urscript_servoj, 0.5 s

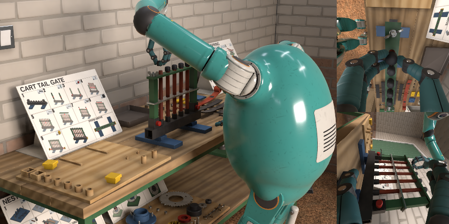R joints 68 79 -124 115 45 71 -10, 287 -174 963, 23 95 21, -24 -16 96, 126, tips 0 -75 146, 12 74 147, -12 74 147. L joints 122 50 -82 86 -60 97 65, 438 75 1186, 0 0 -100, 100 2 0, 12, tips 0 15 145, 12 -16 146, -12 -14 146. Torso joints 486. Base. Camera -721 1568 1523, 58 -77 -28, -80 -60 -1
servoj([1.1955, 1.3855, -2.1711, 2.0129, 0.7937, 1.2334, -0.1772]) # right
rq_move(0) # right
set_thumb([0.000, -0.075, 0.146]) # right
set_index([0.012, 0.074, 0.147]) # right
set_middle([-0.012, 0.074, 0.147]) # right
servoj([2.1345, 0.8648, -1.4349, 1.5093, -1.0496, 1.6864, 1.1372]) # left
rq_move(230) # left
set_thumb([0.000, 0.015, 0.145]) # left
set_index([0.012, -0.016, 0.146]) # left
set_middle([-0.012, -0.014, 0.146]) # left
set_torso([0.486])
set_base([0.000, 0.000, 0.0000])

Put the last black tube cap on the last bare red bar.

servoj([1.1901, 1.3792, -2.1724, 2.0071, 0.7959, 1.2355, -0.1762]) # right
servoj([2.1271, 0.8559, -1.4397, 1.5072, -1.0501, 1.6755, 1.1377]) # left
rq_move(255) # left
set_thumb([0.000, -0.001, 0.138]) # left
set_index([0.012, -0.004, 0.141]) # left
set_middle([-0.012, -0.003, 0.141]) # left
set_torso([0.488])
